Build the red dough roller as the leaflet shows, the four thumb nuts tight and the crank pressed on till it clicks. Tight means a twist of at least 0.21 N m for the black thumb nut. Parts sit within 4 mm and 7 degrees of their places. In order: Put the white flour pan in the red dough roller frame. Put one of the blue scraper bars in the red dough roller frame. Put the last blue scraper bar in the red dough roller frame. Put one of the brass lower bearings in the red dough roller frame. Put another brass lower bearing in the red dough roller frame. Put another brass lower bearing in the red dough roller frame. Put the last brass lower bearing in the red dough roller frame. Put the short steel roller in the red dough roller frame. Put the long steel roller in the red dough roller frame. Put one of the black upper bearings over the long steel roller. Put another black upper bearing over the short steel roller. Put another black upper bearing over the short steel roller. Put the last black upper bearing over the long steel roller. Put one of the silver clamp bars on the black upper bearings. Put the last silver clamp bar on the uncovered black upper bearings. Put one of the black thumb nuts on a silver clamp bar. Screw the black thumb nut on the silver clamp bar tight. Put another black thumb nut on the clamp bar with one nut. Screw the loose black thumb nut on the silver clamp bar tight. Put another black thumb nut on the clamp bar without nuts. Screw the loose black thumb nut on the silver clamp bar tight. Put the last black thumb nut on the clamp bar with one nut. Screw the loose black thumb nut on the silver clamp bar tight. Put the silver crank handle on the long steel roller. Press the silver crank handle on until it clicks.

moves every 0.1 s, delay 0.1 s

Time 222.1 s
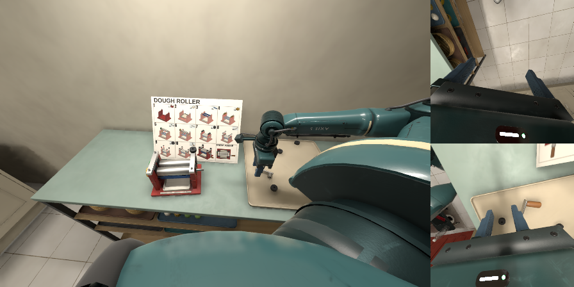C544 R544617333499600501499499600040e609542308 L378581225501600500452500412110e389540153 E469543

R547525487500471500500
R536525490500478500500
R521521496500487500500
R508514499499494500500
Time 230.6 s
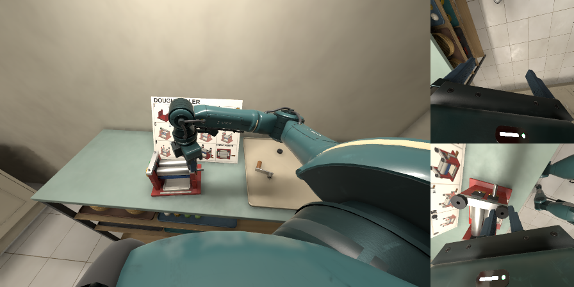C544 R479604325501600500551499414026e552564335 L378581225501600500452500412110e389540153 E469543

hold
R500501500500498500514
R500502500500493500508
R500502500500475500500
R500500500500456500500
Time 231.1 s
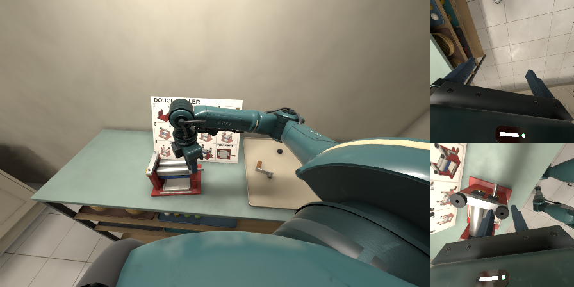C544 R479604325501600500559499419034e552564335 L378581225501600500452500412110e389540153 E469543

R500499500500446500500
R500500500500445500500
R500500500500445500500
R500500500500445500500
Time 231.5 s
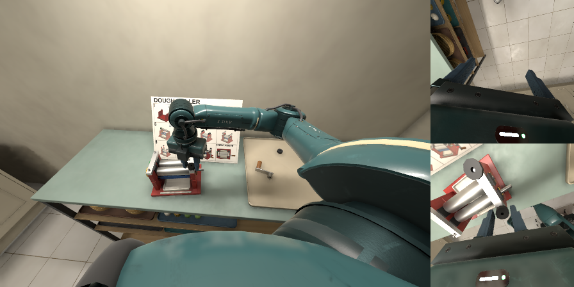C544 R480604326501600501597499476034e552562336 L378581225501600500452500412110e389540153 E469543

R500500500500445500500
R500500500500444500500
R500500500500444500500
R501500500499445500500
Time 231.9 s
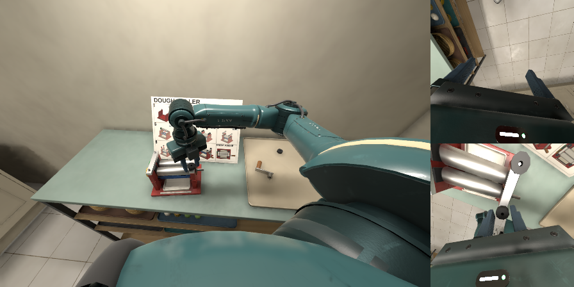C544 R481604327500600502576499564034e553559337 L378581225501600500452500412110e389540153 E469543

R500500500499445500500
R500500500500445500500
R500500500500445500500
R500500500500444500500
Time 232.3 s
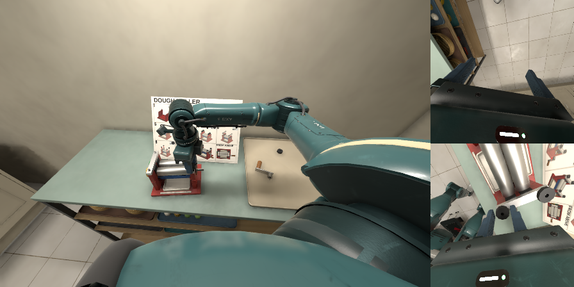C544 R480604329500600501504499600034e553557337 L378581225501600500452500412110e389540153 E469543

R500500500500444500500
R500500500499445500500
R500500500499445500500
R500500501500445500500
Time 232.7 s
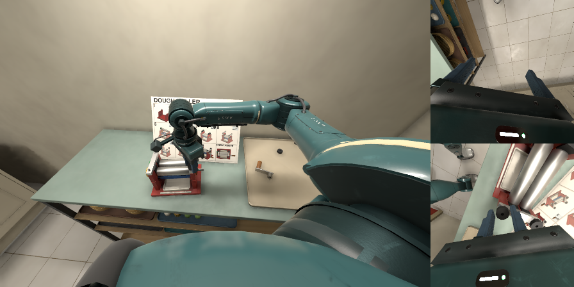C544 R479604329499600500428500569034e553555337 L378581225501600500452500412110e389540153 E469543

R500500500500445500500
R500500500499449500466
R500500500500469500500
R500500500500494500500
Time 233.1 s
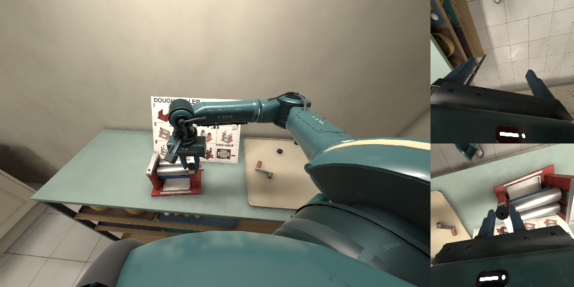C544 R478604329500600499400500500028e553553338 L378581225501600500452500412110e389540153 E469543

R500500500500523500500
R500500500500545500500e501500500
R500500500500553500500
R500500500500555500500
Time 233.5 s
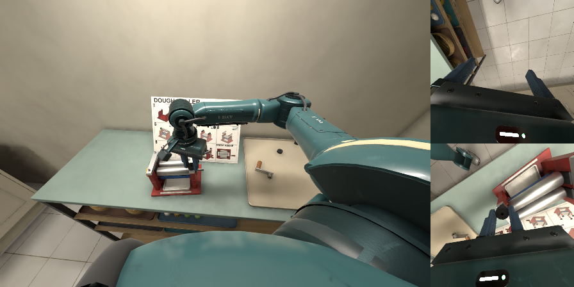C544 R478604329500600499405500532027e553553338 L378581225501600500452500412110e389540153 E469543

R500500500500555500500
R500500500501555500500
R500500500501555500500
R500500500500555500500
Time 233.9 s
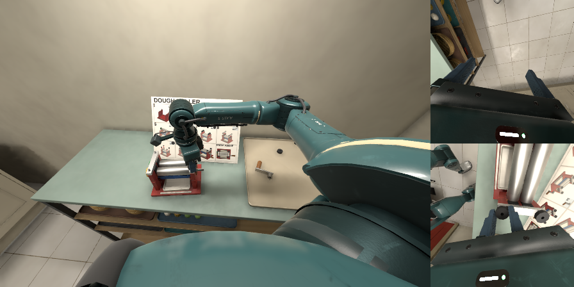C544 R480604329499600500460500591027e553555337 L378581225501600500452500412110e389540153 E469543

R500500500500555500500
R500500500501556500500
R500500500501556500500
R500500500500555500500
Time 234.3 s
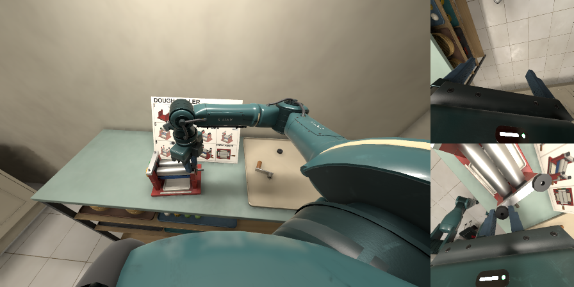C544 R481604328500600501550499586027e553558337 L378581225501600500452500412110e389540153 E469543

R500500500500555499500
R500500500500555499500
R500500500500556500500e499503499
R500500500501556499500
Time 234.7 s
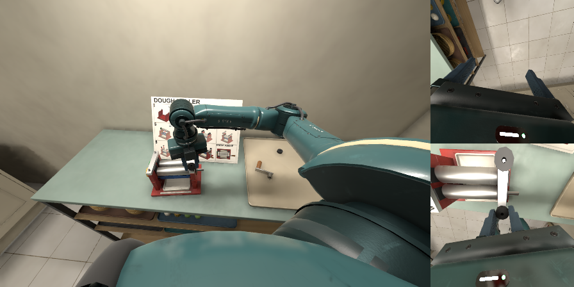C544 R481605326500600501598499521027e553560336 L378581225501600500452500412110e389540153 E469543

R500500500500555499500
R500500500500555500500
R500500500500555500500
R500500500500552500500
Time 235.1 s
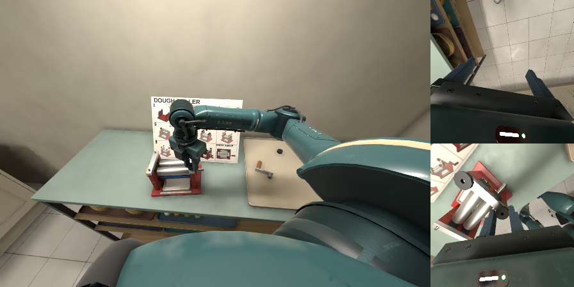C544 R479605325501600500581499441027e553563335 L378581225501600500452500412110e389540153 E469543

R500500500500533500500
hold
hold
hold
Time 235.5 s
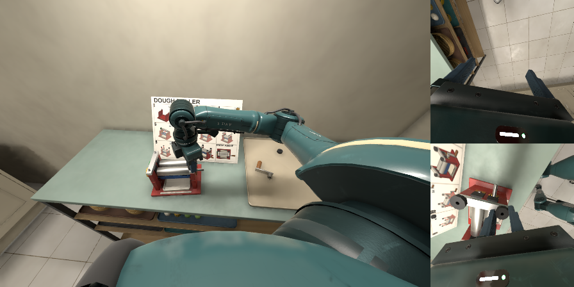C544 R479605325501600500552499415027e552565335 L378581225501600500452500412110e389540153 E469543

R500500500500499500515
R500500500500494500507
R500500500500475500500
R500500500500456500500
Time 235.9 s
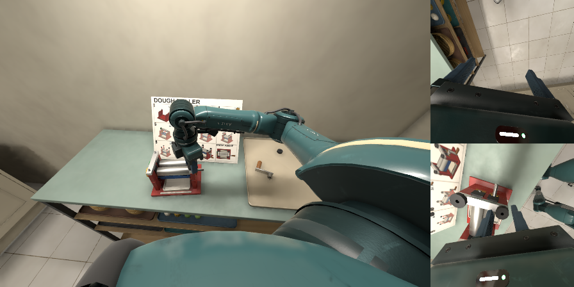C544 R479605325501600500555499417039e552564335 L378581225501600500452500412110e389540153 E469543

R500500500500447500500
R500500500500445500500
R500500500500445500500
R500500501500444500500
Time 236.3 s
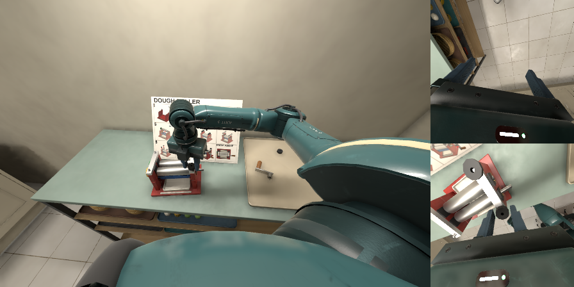C544 R480605326501600501599499486034e553562336 L378581225501600500452500412110e389540153 E469543

R500500501500444500500
R500500500500445500500
R500499500500445500500
R500500499500445500500
